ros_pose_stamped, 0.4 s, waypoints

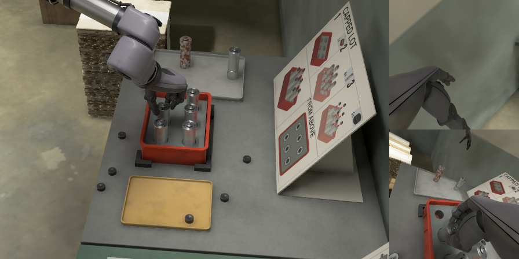R 374 -441 915, 0 0 -100, 50 86 0, 25, tips 16 26 124, 22 66 125, 5 66 125, -12 43 56, -28 40 51. L 592 425 1036, 0 0 -100, -100 0 0, 96, tips 15 12 123, 26 -105 124, 5 -106 125, -16 -106 122, -40 -102 103. Base. Camera 647 -1364 1751, -15 71 -69, 97 24 4
right_pose: {position: {x: 0.3737, y: -0.4405, z: 0.9152}, orientation: {x: 0.260, y: 0.966, z: 0.000, w: 0.001}}
right_gripper: {position: 0.0255}
right_thumb: {thumb_x: 0.0155, thumb_y: 0.0259, thumb_z: 0.1244}
right_index: {index_x: 0.0222, index_y: 0.0665, index_z: 0.1253}
right_middle: {middle_x: 0.0050, middle_y: 0.0663, middle_z: 0.1253}
right_ring: {ring_x: -0.0118, ring_y: 0.0429, ring_z: 0.0560}
right_little: {little_x: -0.0277, little_y: 0.0400, little_z: 0.0506}
left_pose: {position: {x: 0.5924, y: 0.4246, z: 1.0355}, orientation: {x: 0.707, y: -0.707, z: 0.000, w: 0.000}}
left_gripper: {position: 0.0960}
left_thumb: {thumb_x: 0.0150, thumb_y: 0.0120, thumb_z: 0.1231}
left_index: {index_x: 0.0259, index_y: -0.1054, index_z: 0.1244}
left_middle: {middle_x: 0.0050, middle_y: -0.1062, middle_z: 0.1253}
left_ring: {ring_x: -0.0161, ring_y: -0.1063, ring_z: 0.1217}
left_little: {little_x: -0.0397, little_y: -0.1020, little_z: 0.1032}
base: {forward: 0.0000, left: 0.0000, turn_left: 0.000}

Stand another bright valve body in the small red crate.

right_pose: {position: {x: 0.3738, y: -0.4390, z: 0.9273}, orientation: {x: 0.270, y: 0.963, z: 0.000, w: 0.001}}
right_gripper: {position: 0.0291}
right_thumb: {thumb_x: 0.0155, thumb_y: 0.0242, thumb_z: 0.1235}
right_index: {index_x: 0.0223, index_y: 0.0693, index_z: 0.1254}
right_middle: {middle_x: 0.0050, middle_y: 0.0689, middle_z: 0.1253}
right_ring: {ring_x: -0.0117, ring_y: 0.0430, ring_z: 0.0560}
right_little: {little_x: -0.0275, little_y: 0.0401, little_z: 0.0505}
left_pose: {position: {x: 0.5924, y: 0.4248, z: 1.0356}, orientation: {x: 0.707, y: -0.707, z: 0.000, w: 0.000}}
base: {forward: 0.0000, left: -0.0002, turn_left: 0.000}
